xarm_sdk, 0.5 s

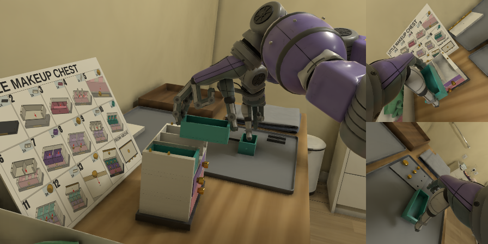R 567 -257 66, -18 1 -98, 2 -100 -1, 96, tips 15 -12 123, 24 106 124, 6 106 126, -10 41 66. L 634 125 198, -2 16 -99, -100 -8 1, 94, tips 16 9 124, 24 -101 125, 6 -100 126, -10 -43 56. Base. Camera 499 814 426, 24 -92 -32, -95 -28 9
right.set_servo_cartesian([567.1, -256.8, 65.6, -179.4, 10.3, 1.2])
right.set_gripper_position(850)
right.move_thumb(15.2, -12.2, 122.6)
right.move_index(23.8, 106.4, 123.7)
right.move_middle(6.5, 106.2, 125.7)
right.move_ring(-10.1, 40.6, 65.6)
left.set_servo_cartesian([633.7, 124.7, 197.9, 179.5, 9.2, -85.7])
left.set_gripper_position(834)
left.move_thumb(15.7, 8.8, 124.1)
left.move_index(23.7, -100.5, 125.5)
left.move_middle(5.8, -100.3, 126.2)
left.move_ring(-9.9, -42.8, 55.7)
base.move(0.0, 0.0, 0.0)

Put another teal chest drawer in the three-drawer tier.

right.move_thumb(15.1, -12.2, 122.6)
right.move_index(23.8, 106.8, 124.7)
right.move_middle(6.4, 105.6, 125.6)
right.move_ring(-10.2, 41.1, 65.3)
left.set_servo_cartesian([655.8, 128.9, 192.0, 180.0, 9.0, -85.1])
left.set_gripper_position(698)
left.move_thumb(14.7, -11.1, 127.1)
left.move_index(23.1, -88.6, 128.3)
left.move_middle(5.5, -91.3, 126.8)
left.move_ring(-9.9, -41.9, 56.2)
base.move(0.2, -0.1, 0.0)
